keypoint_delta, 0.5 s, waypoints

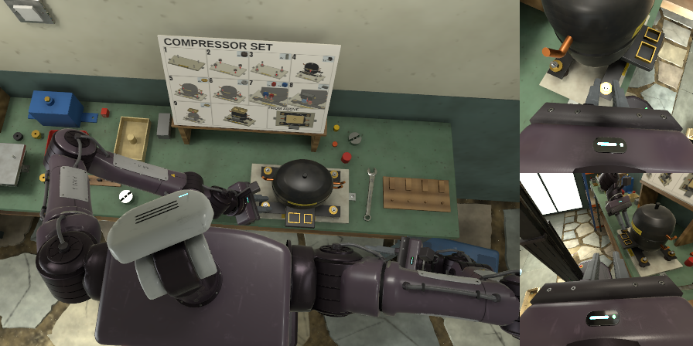R 274 1149 171, -89 40 23, 26 0 97, 24. L 17 1280 338, 62 76 18, 28 0 -96, 21. Base. Camera 1339, 0 95 32, 100 0 0

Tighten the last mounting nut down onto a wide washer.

R500500500 L514500473486499561459499547 B500500500
